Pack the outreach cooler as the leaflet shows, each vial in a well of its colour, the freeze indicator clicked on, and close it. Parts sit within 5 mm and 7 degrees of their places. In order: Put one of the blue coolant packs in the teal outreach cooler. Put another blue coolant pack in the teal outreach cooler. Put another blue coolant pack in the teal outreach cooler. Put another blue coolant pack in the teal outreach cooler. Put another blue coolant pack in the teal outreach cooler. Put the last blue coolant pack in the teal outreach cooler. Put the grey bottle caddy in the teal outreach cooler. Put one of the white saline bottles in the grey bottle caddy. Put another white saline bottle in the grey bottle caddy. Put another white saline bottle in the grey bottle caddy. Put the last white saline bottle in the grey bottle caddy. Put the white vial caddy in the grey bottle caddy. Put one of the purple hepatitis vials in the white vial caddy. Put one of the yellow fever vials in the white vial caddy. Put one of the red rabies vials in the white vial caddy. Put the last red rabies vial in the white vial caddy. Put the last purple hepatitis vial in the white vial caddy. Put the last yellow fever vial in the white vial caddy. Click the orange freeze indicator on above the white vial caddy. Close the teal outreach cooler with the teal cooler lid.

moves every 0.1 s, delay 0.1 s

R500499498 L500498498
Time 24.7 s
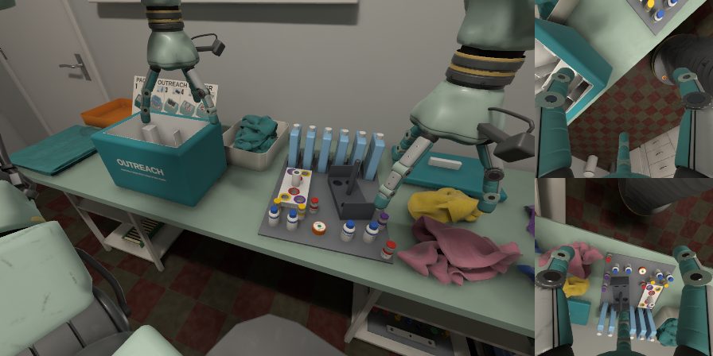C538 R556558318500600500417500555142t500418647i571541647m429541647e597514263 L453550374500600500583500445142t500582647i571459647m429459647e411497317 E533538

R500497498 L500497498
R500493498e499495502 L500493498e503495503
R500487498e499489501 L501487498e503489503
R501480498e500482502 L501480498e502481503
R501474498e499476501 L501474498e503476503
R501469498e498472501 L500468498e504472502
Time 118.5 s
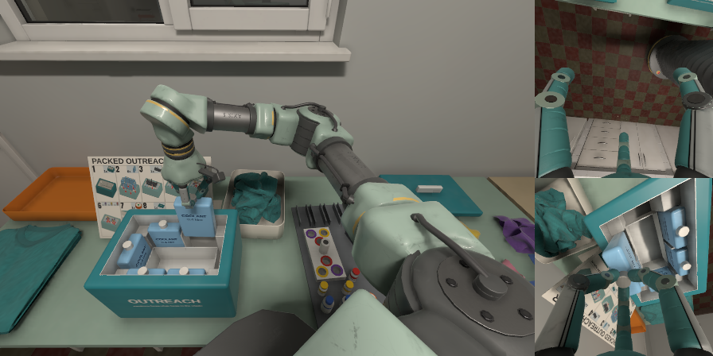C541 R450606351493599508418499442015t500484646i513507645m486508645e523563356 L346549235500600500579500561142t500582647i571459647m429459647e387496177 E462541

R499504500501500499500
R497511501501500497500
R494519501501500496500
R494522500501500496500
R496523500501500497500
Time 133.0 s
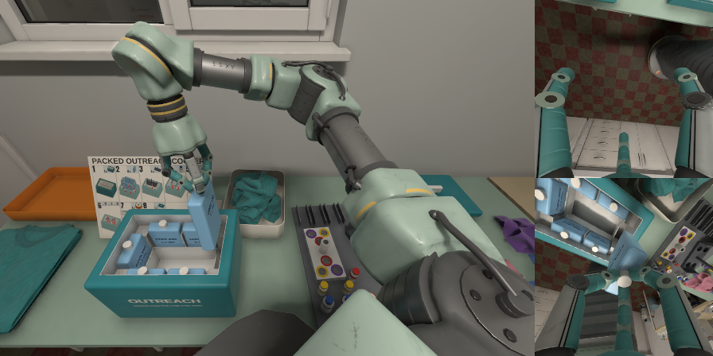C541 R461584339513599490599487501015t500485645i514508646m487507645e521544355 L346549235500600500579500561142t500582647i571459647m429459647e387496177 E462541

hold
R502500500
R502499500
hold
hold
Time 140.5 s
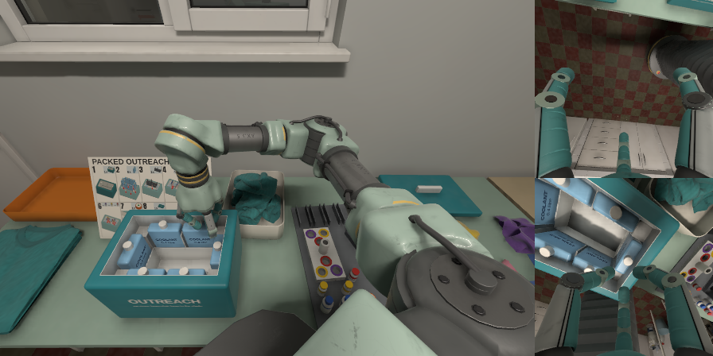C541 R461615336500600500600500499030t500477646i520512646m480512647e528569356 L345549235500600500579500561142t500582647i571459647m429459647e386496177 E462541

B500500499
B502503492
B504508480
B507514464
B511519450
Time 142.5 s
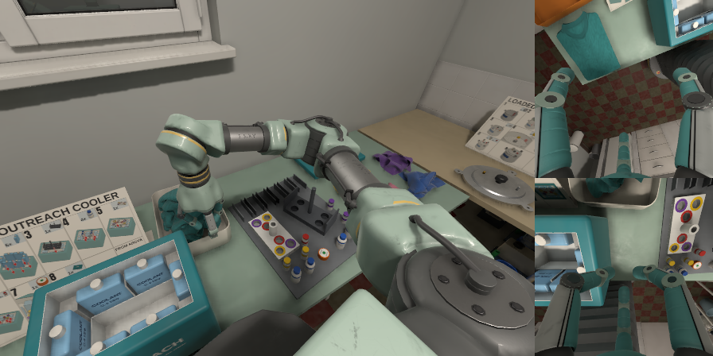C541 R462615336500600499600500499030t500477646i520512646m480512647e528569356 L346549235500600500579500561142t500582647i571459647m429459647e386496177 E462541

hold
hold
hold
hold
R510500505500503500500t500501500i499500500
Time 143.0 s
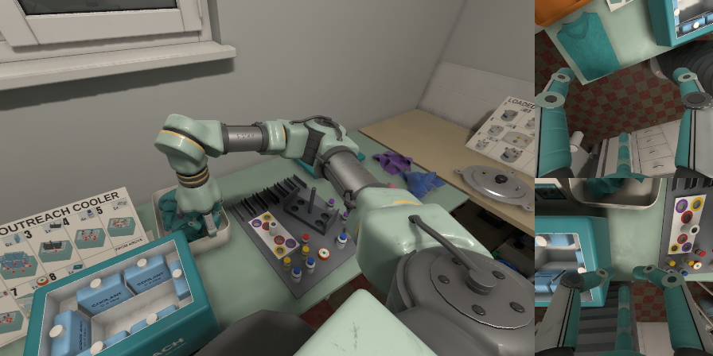C541 R462615336500600499600500499030t500477646i520512646m480512647e528569356 L345549235500600500579500561142t500582647i571459647m429459647e386496177 E462541

R517501512500507500500
R529504522500512500500
R539505530500517500500
R549507537500521500500
R555507542500524500500
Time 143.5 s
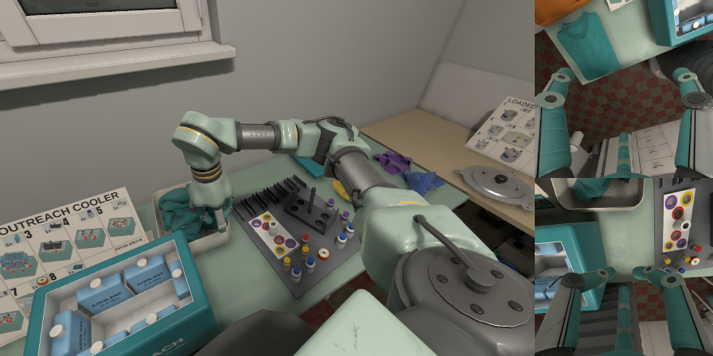C541 R471616344500600499599500485029t500478646i519512646m480512647e541570356 L345549235500600500579500561142t500582647i571459647m429459647e386496177 E462541

R558508544500525500500
R559508545501525500500
R559508545501526500500e554504487
R558508545501526500500
R558508545500526500500
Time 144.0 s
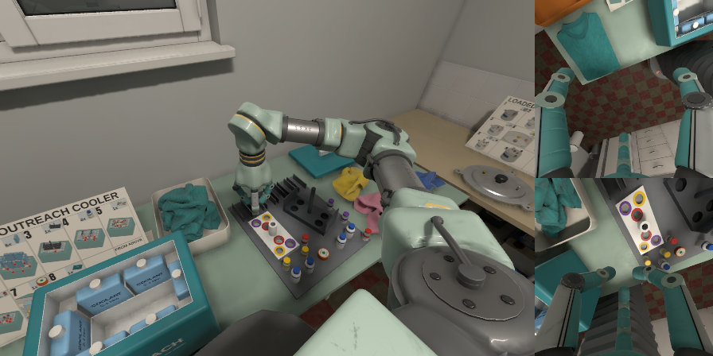C541 R494620362500600500587500451029t500478646i519512646m480512647e565571352 L345549235500600500579500561142t500582647i571459647m429459647e386496177 E462541

R558508545500525500500
R558508545500525500500
R558508545501525500500
R558508544501526500500
R557507543501525499500
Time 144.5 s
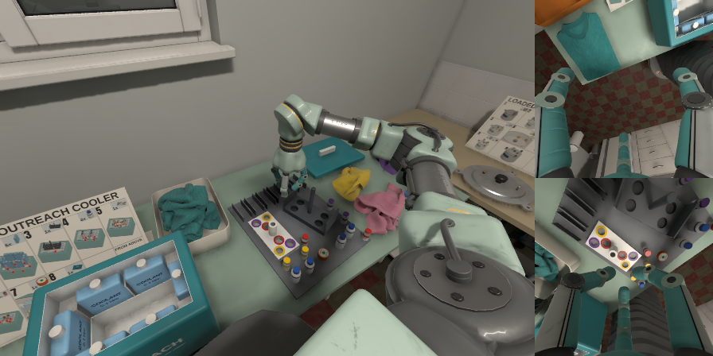C541 R518624381499600499564500423029t500478646i519512646m480512647e580570345 L345549236500600500579500561142t500582647i571459647m429459647e386496177 E462541

R553507540500524499500
R548507536501521500500
R538513529501517500500
R529518521501512500500
R516520512500507500500
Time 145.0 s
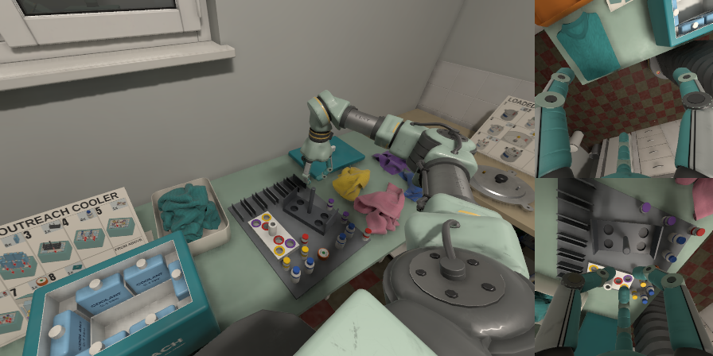C541 R538628396499600500537500407029t500478646i519512646m480512647e584570343 L345549236500600500579500561142t500582647i571459647m429459647e385496177 E462541

R508518505
R503513501
R501508499501501500500
R500504499
hold
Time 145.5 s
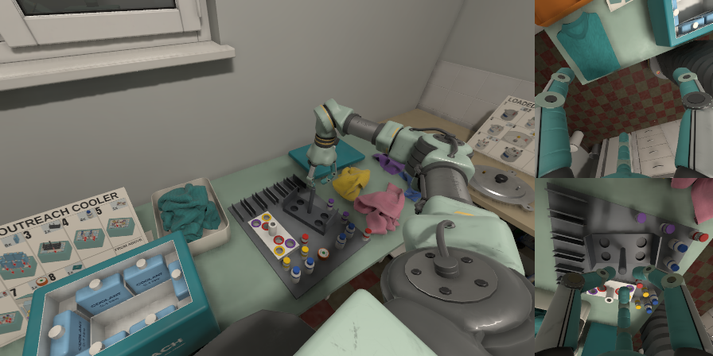C541 R541635399499600499533500406029t500478646i519512646m480512647e584572343 L345549236500600500579500561142t500582647i571459647m429459647e386496177 E462541

hold
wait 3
R500499498
R499499498
hold
hold
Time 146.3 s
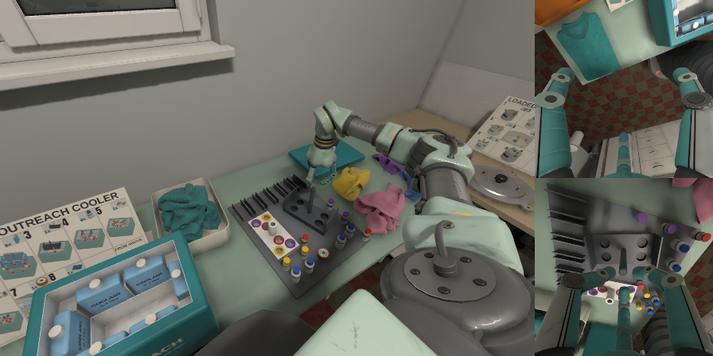C541 R540636399499600500533500405029t500478646i519512646m480512647e584572343 L345549236500600500579500561142t500582647i571459647m429459647e386496177 E462541

hold
R498506497500499499500
R496514496t500501500i499499500m501499500
R496522496i500499500
R498524497500499500500t500500501
R499521498t500505499i494497498m506496498
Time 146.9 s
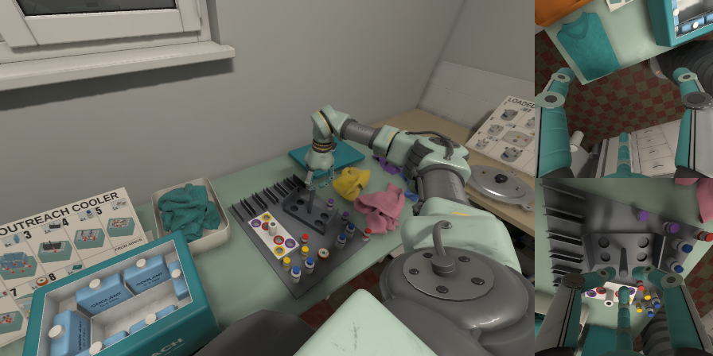C541 R539639398500600500533500406028t500478646i519511646m481511647e583574343 L345549236500600500579500561142t500582647i571459647m429459647e386496177 E462541

R500516498t500501500i499500500m501500500
R500509499
R501504499m498501501
Rt500499500
Rt500504500i497498500m503498500
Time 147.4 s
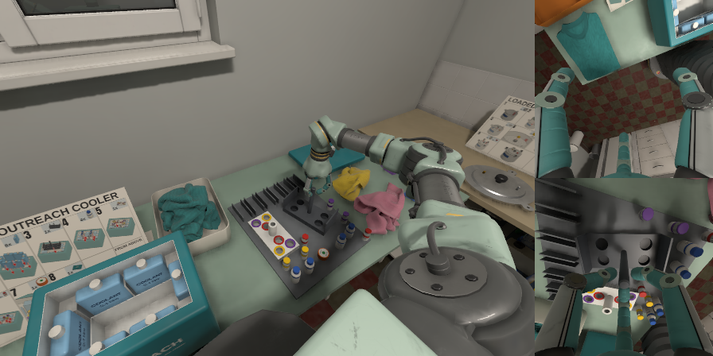C541 R539646398500600500534500406024t500480647i518510646m483510646e582577343 L345549236500600500579500561142t500582647i571459647m429459647e386496177 E462541

Rt500505500m504497500
Rt500505500i496498500m504497500
Rt500505500i496498500m504497500
Rt500504500i496498500m504498500
Rt500501500i500499500m501500500
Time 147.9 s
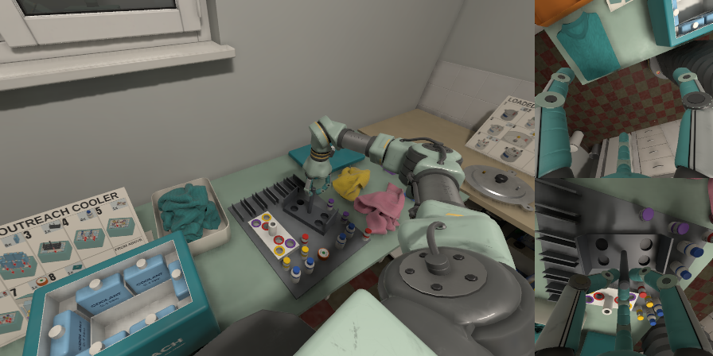C541 R539646398500600500534500406015t500485647i514508646m486507647e582577343 L345549236500600500579500561142t500582647i571459647m429459647e386496177 E462541

Rt500507496i492495495m509495495
Rt500513492i484490489m517491489
R500497499t500518490i478487485m522488485
R500487499t500513493i483490489m517490489
R500475498
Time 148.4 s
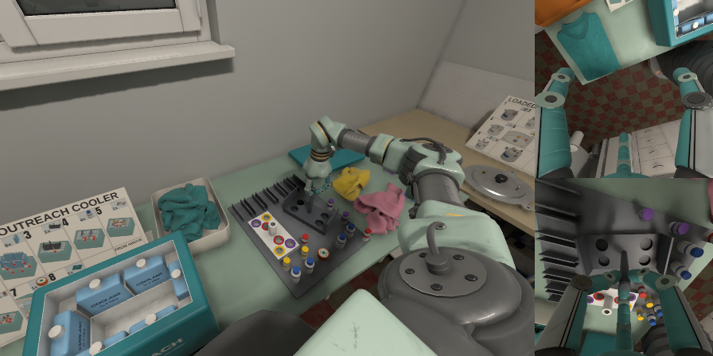C541 R539646398500600500534500406010t500488646i512507645m489506646e582577343 L345549236500600500579500561142t500582647i571459647m429459647e385496177 E462541

R500460498
R499449498
R496442495500499500500t500515492i481488487m519489487
R490441491500497500500t500517490i478487485m521488485
R479448481500494500500t500518489i476486483m523487483
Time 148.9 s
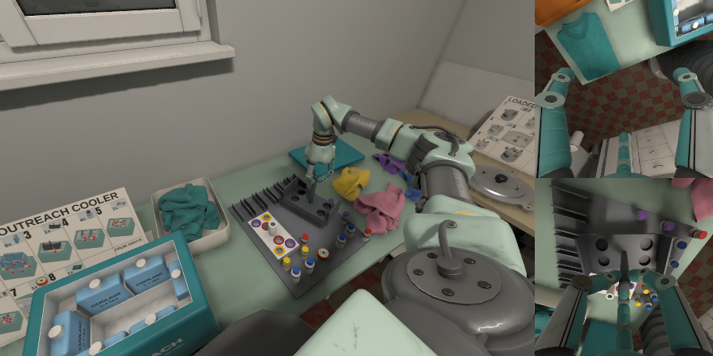C541 R538629397500600500535500406010t500488646i512507645m489506646e584571343 L345549235500600500579500561142t500582647i571459647m429459647e385496177 E462541

R466457472500490500500
R456466463500487500500
R450471459500485500500
R447473456500485500500
R446474455499485500500
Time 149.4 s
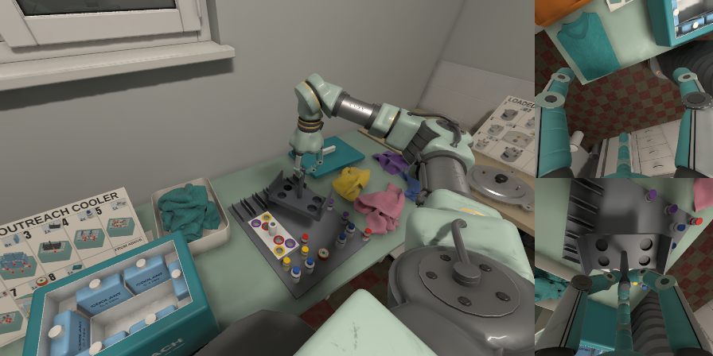C541 R523613385500600501549501413009t500488645i512507645m489506645e582565345 L345549236500600500579500561142t500582647i571459647m429459647e386496177 E462541

R446474455499485500500
R446474456499484500500
R447474456500484500500
R447475456500484500500
R447474455500484500500
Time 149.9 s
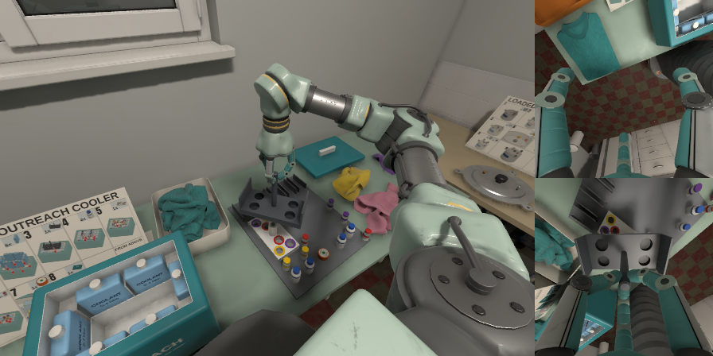C541 R498602366500600501569500427009t500488645i512507645m489506645e565562353 L345549235500600500579500561142t500582647i571459647m429459647e386496177 E462541

R446475455500484500500
R446475455500484500500e443479510 Le499500503
R446477455499485500500e440477507
R446480455499484500500e439480504 L501499499
R446483455499484500500e434486500
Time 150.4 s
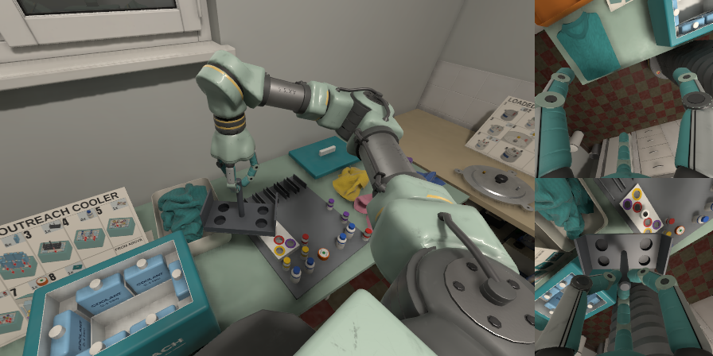C541 R478594350501600500582500443009t500488645i512507645m489506645e547556357 L345549235500600500579500561142t500582647i571459647m429459647e386496177 E462541

R445485454500484501500
R445488454500484501500
R445490454500484501500
R445491454500483500500
R445490454500483500500
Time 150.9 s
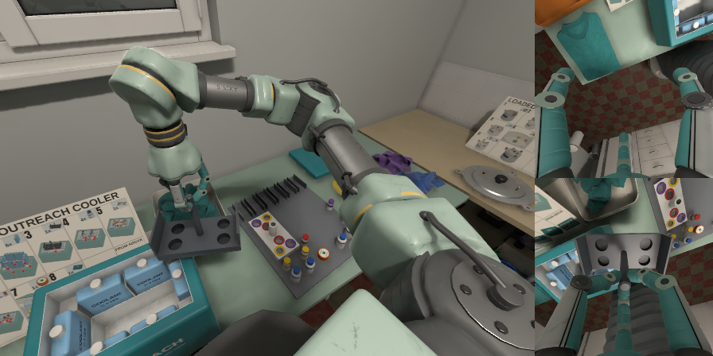C541 R454589331501600501593500463009t500488645i512507645m489506645e520551356 L345549235500600500579500561142t500582647i571459647m429459647e386496177 E462541

R445490454500483501500e434491474
R445490454500484501500e438493471
R447491455500484501500
R450491458500485501500
R456494462500487500500
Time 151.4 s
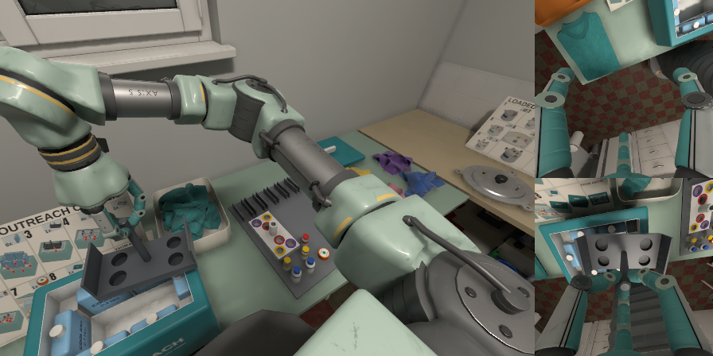C541 R431586313501600501599499486009t500488645i512507645m489506645e493546345 L346549236500600500579500561142t500582647i571459647m429459647e387496177 E462541

R465501470500489501500
R474509477500492501500
R485515487499495501500
R494517493
R499513498
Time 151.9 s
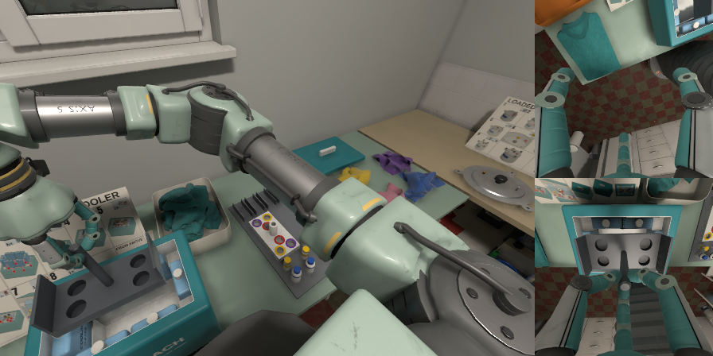C541 R418589302501600500600499500009t500488645i512507645m489506645e478546335 L346549236500600500579500561142t500582647i571459647m429459647e387496178 E462541

R501509499
R502504500
R502502499
hold
hold
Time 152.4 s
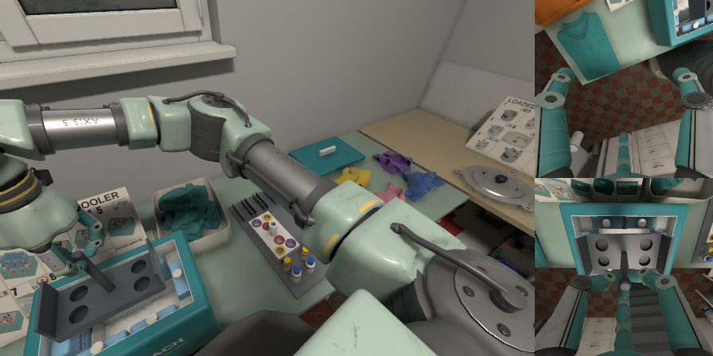C541 R417592302500600500600500500009t500488645i512507645m489506645e478548335 L346549236500600500579500561142t500582647i571459647m429459647e387496178 E462541

R502499500
hold
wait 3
R503498500
hold
hold
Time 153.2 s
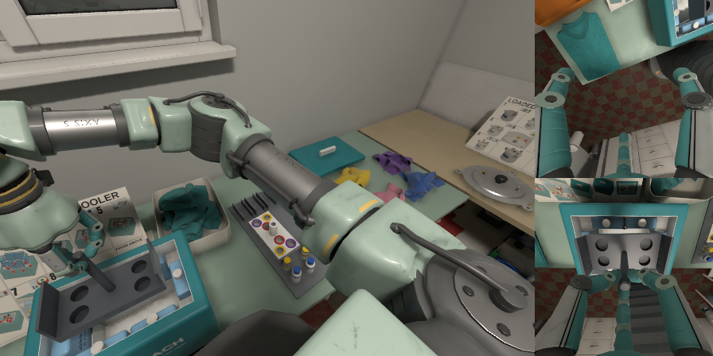C541 R417593302500600500600500500009t500488645i512507645m489506645e478548335 L346549236500600500579500561142t500582647i571459647m429459647e387496178 E462541

R503498500
Rt500517490i476486482m524488483
hold
hold
R501507500499501500500
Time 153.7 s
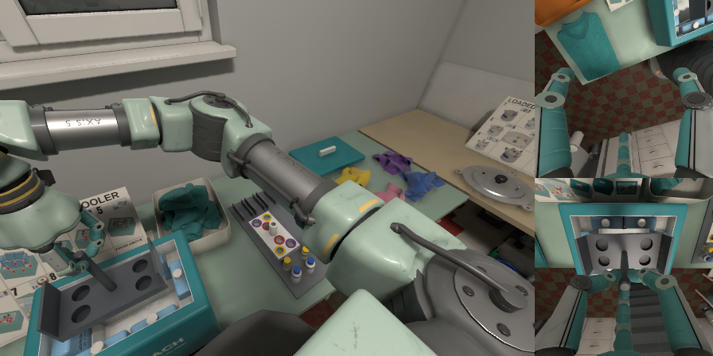C541 R418593302500600500600500500009t500488645i512507645m489506645e478548335 L346549236500600500579500561142t500582647i571459647m429459647e387496178 E462541

R501516501498501499500e497519499
R501525503496501499500e500528502
R501529505495501499500e501529502
R501530506495500500500
R502529505496500500500
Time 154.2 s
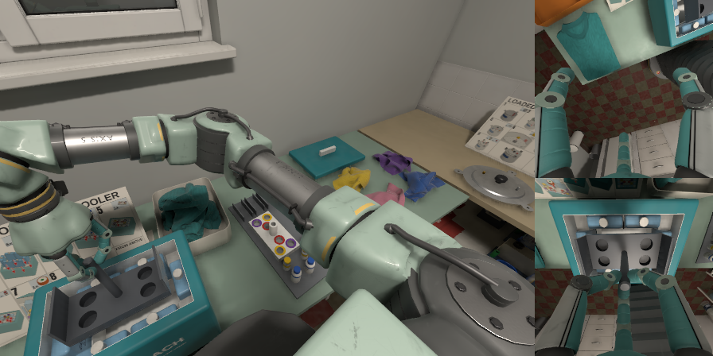C541 R417601303501600496600499499009t500488645i512507645m489506645e479556336 L346549236500600500579500561142t500582647i571459647m429459647e387496178 E462541

R502525503
R502519501
R502512500
R502508499
hold
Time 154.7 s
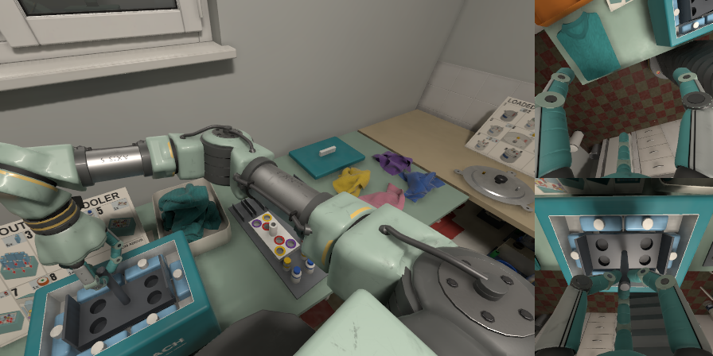C541 R417611304502600493600498499009t500488645i512507645m489506645e480564337 L346550236500600500579500561142t500582647i571459647m429459647e387496177 E462541

R502501500
hold
R502499500
hold
hold
R501507498499501500500
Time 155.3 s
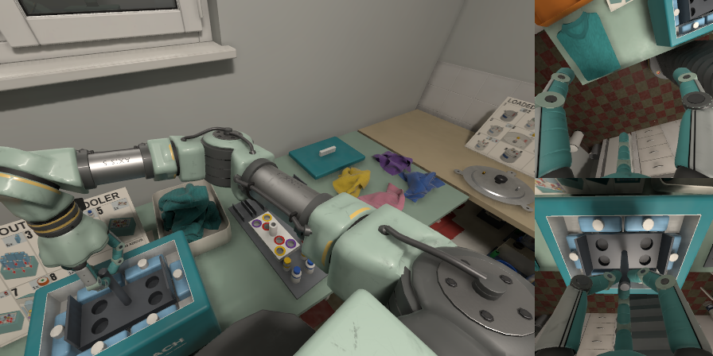C541 R417612304501600493600498499009t500488645i512507645m489506645e480565337 L346550236500600500579500561142t500582647i571459647m429459647e387496177 E462541

R500515498
R500523497498501500500
R500525497499501500500
R501522498
R502517499
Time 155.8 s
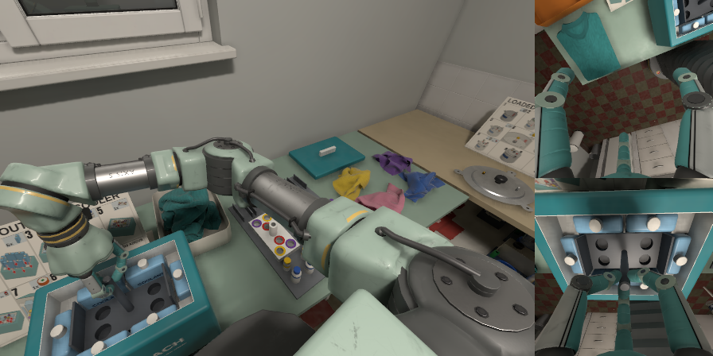C541 R417620303502600491600498497009t500488645i512507645m489506645e480570336 L346550236500600500579500561142t500582647i571459647m429459647e387496177 E462541

R502510504
R503505508
R503502508
R503501505
R503502500501500501500
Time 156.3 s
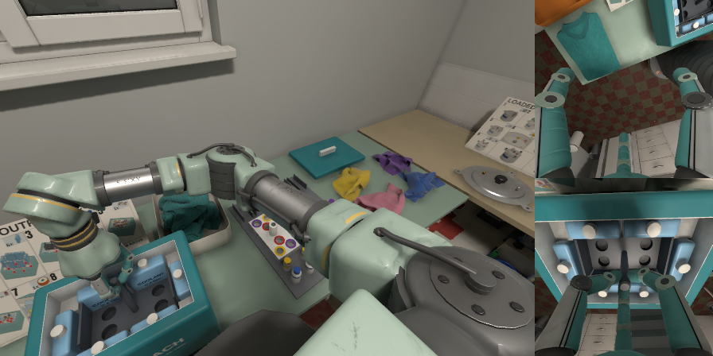C541 R417624306502600491600498497009t500488645i512507645m489506645e482573337 L346550236500600500579500561142t500582647i571459647m429459647e387496177 E462541

R502503496502500501500
R502505492504500501500
R502507490505500501500
R502505492
R502502495
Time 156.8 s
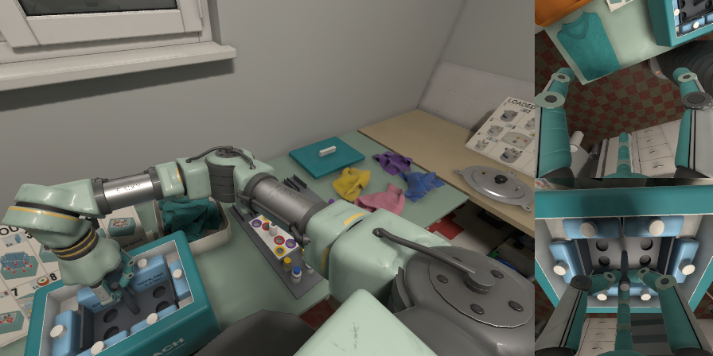C541 R417627304501600496600499497009t500488645i512507645m489506645e481574336 L346550236500600500579500561142t500582647i571459647m429459647e387496177 E462541

hold
hold
hold
R502505496501500500500
R502513493503500500500
R502521493
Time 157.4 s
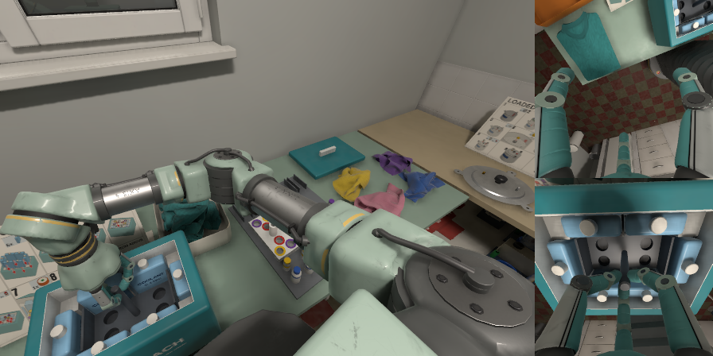C541 R417628302500600497600499497009t500488645i512507645m489506645e481575335 L346550236500600500579500561142t500582647i571459647m429459647e386496177 E462541

R502525496
R502526499e501513497
R502523500
R502517500
R502511500
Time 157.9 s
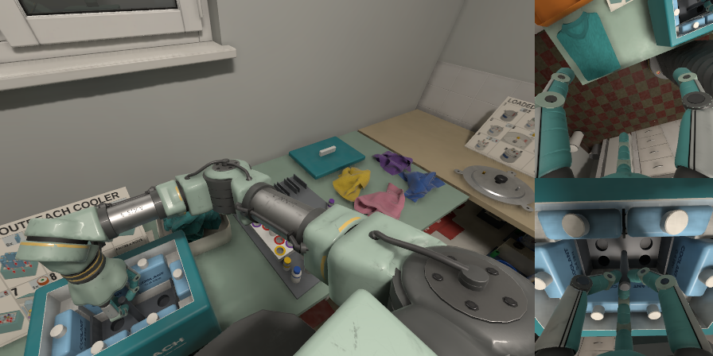C541 R418638301501600499600499497009t500488645i512507645m489506645e480580334 L346549236500600500579500561142t500582647i571459647m429459647e387496178 E462541

R502506499
R501503499t501513493i481490488m519490488
R501501499t500504498i493496497m507496497
Rt500499500i501500500m499500500
Rt500498500i502501500m498501500
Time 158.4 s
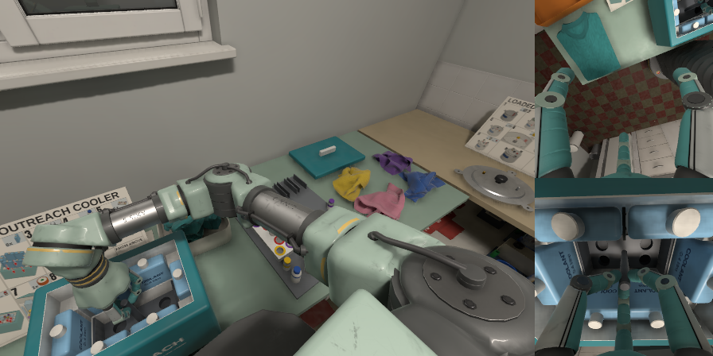C541 R417641301501600499600499497011t500487646i513507646m489506646e481582333 L346549236500600500579500561142t500582647i571459647m429459647e387496178 E462541

Rt500497500i502502500m497502500
Rt500497500i503502500m497502500
Rt500494500i505503500m495503500
Ri503502500
Ri502501501
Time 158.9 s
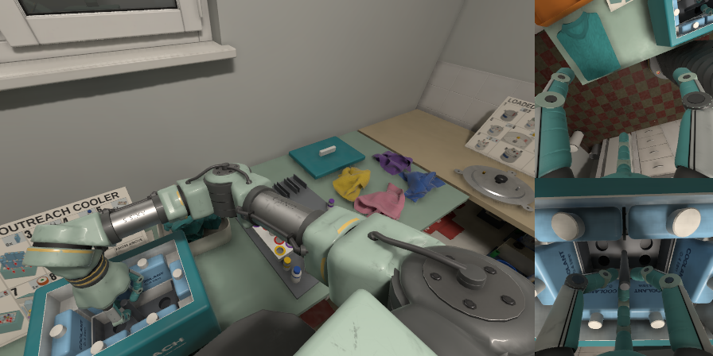C541 R417641301501600499600499497022t500481646i517510646m484509646e480582333 L346549236500600500579500561142t500582647i571459647m429459647e387496178 E462541

Rt500498501m498502501
R502498500
R502496500
R502493500
R502488500
R502484500
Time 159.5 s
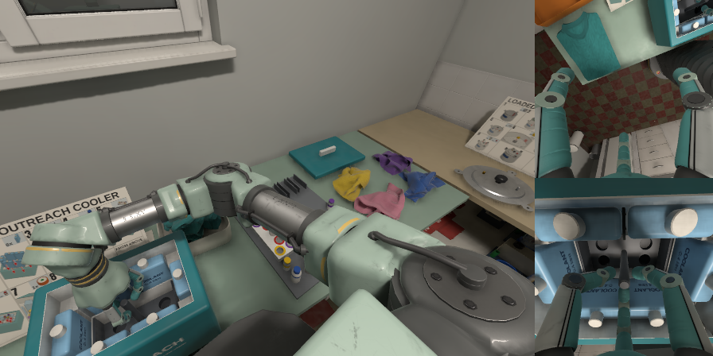C541 R417640301500600499600500497027t500478647i519511647m481511647e481581333 L346549236500600500579500561142t500582647i571459647m429459647e387496178 E462541

R502479500
R501475500
R501471500
R503469500500499500500
R508467501500496500500
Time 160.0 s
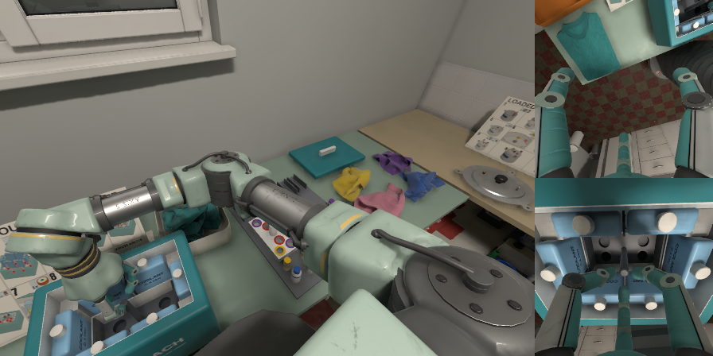C541 R417631301500600499600500497027t500478647i519511647m481511647e480576334 L346549236500600500579500561142t500582647i571459647m429459647e387496178 E462541

R515468504500492500500t500498500i502501500m498501500
R525476508500486500500
R535487512500480500500e526492521
R547498515500474500500
R554504518500469500500
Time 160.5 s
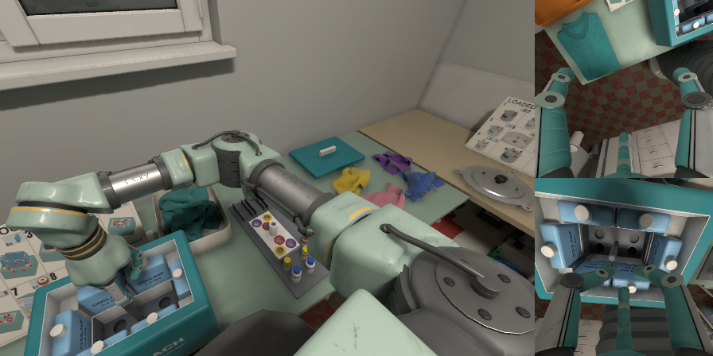C541 R428622305500600499598500518031t500476647i520512647m480512647e488568342 L346549236500600500579500561142t500582647i571459647m429459647e387496178 E462541

R558507519500466500500
R558507518500466500500
R555506517500468500500
R549504515500472500500
R541501513500476500500
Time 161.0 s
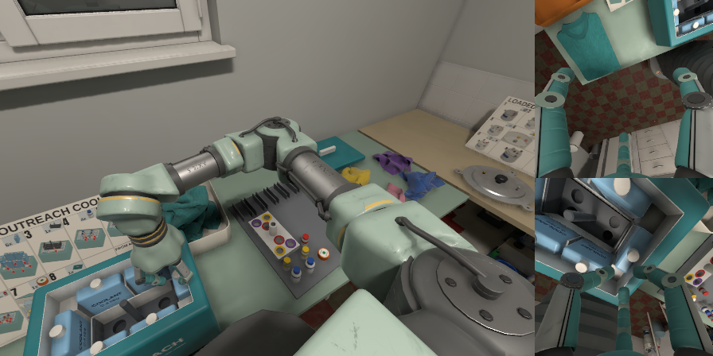C541 R450625312500600500580500560031t500476647i520512647m480512647e508566352 L346549236500600500579500561142t500582647i571459647m429459647e386496177 E462541

R534499510500480500500e532497510
R526498508500485499500
R521499506500489499500
R519499506500490499500
R522499507500488500500
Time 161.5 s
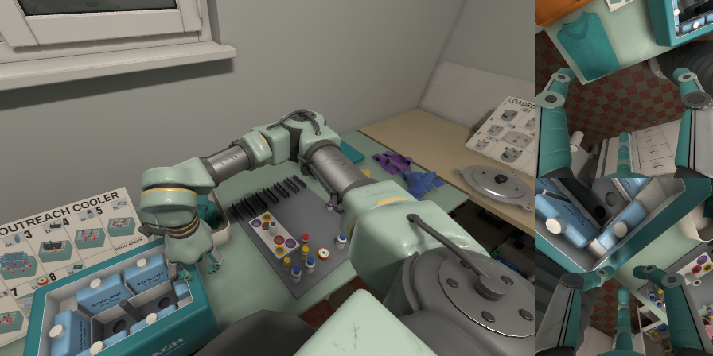C541 R460625315500600500565500576031t500476647i520512647m480512647e517565355 L345549236500600500579500561142t500582647i571459647m429459647e386496177 E462541

R530502510500483500500
R539506512500477500500
R549513515500472500500
R555520518500468500500
R559526519500466500500
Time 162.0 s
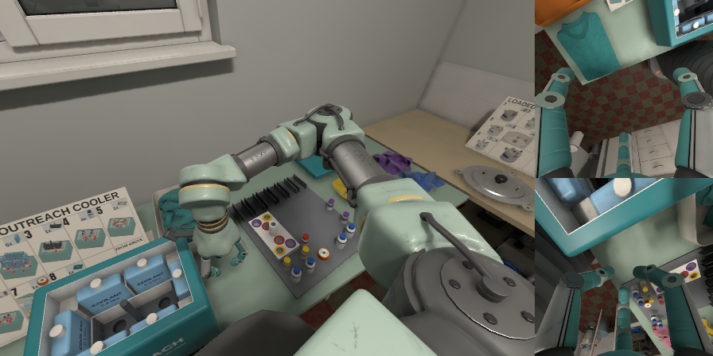C541 R474628320500600500540500592031t500476647i520512647m480512647e531563357 L346549236500600500579500561142t500582647i571459647m429459647e386496177 E462541

R561529520500465500500
R561530519500464500500
R560530520500464500500
R559530518500465500500
R556528518500467500500
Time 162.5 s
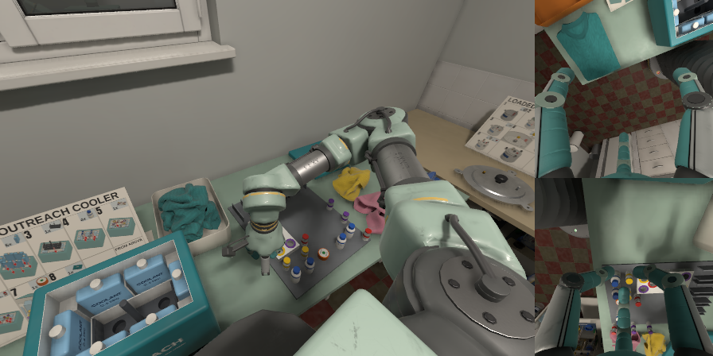C541 R498640328500600500491500600031t500476647i520512647m480512647e558563355 L345549236500600500579500561142t500582647i571459647m429459647e386496177 E462541

R552526516500470500500
R545523514500473500500
R536523511501479499500
R526524508501484499500
R516522504
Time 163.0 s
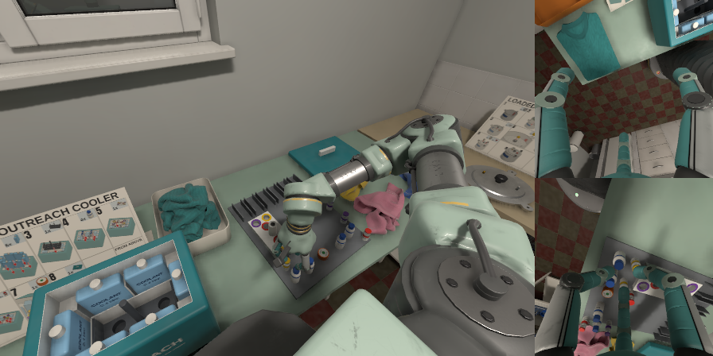C541 R517651334500600500454500589031t500476647i520512647m480512647e579564347 L345549236500600500579500561142t500582647i571459647m429459647e385496178 E462541

R508519502500495500500
R503513500
R501508500
R500504499
hold
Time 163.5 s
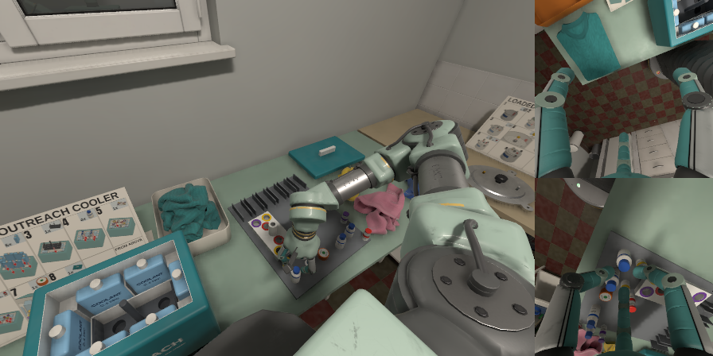C541 R520658335500600500448500585031t500476647i520512647m480512647e581566345 L345549236500600500579500561142t500582647i571459647m429459647e386496178 E462541

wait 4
R500499499
R499499499
hold
hold
hold
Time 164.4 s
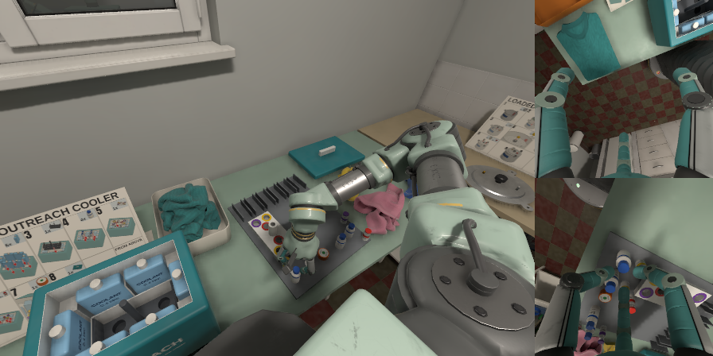C541 R520658335500600500448500585031t500476647i520512647m480512647e581566346 L345549236500600500579500561142t500582647i571459647m429459647e386496178 E462541

R500506498
R500513498
R500518497
R500519497t500502499i498499499m502499499
R499516498t500501500i499499500m501499500
